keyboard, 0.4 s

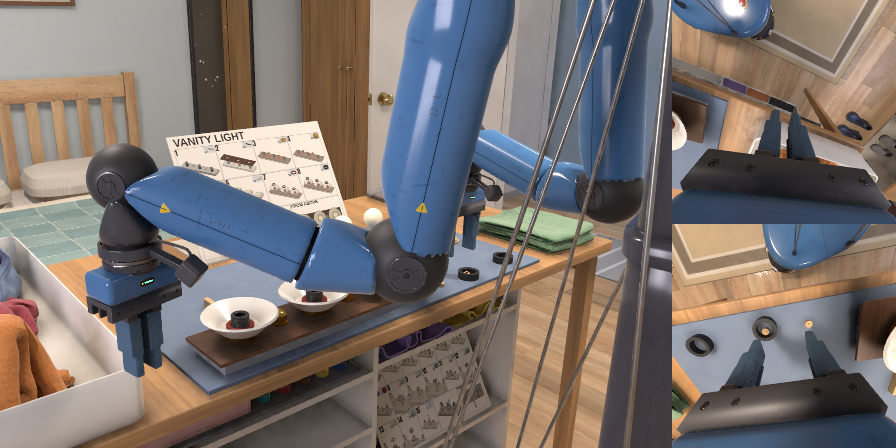R 249 436 1212, -1 100 -1, -77 -1 -64, 58. L -230 388 674, 0 100 0, -62 0 -79, 14. Base. Camera 1319, 0 31 95, 100 0 0

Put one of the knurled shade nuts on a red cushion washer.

R> d25 f25 w15
